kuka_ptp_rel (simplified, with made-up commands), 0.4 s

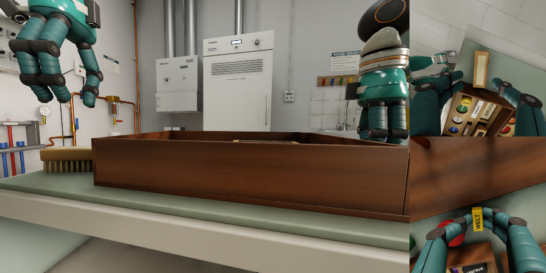R joints 113 105 -79 119 -77 85 77, 429 -371 889, 2 -1 -100, -80 60 -2, 14, tips 0 -16 145, 12 15 147, -12 15 146. L joints 124 69 -65 110 -69 102 69, 452 152 988, 0 0 -100, 100 -7 0, 52, tips 0 35 146, 12 -34 147, -12 -34 147. Torso joints 359. Base. Camera 183 -13 945, 99 -14 -9, -14 -99 0

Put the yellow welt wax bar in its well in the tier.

R: PTP_REL {A1 2.07, A2 0.09, A3 2.52, A4 -1.14, A5 2.30, A6 4.16, A7 -0.20}
R: GRIP(0.0)
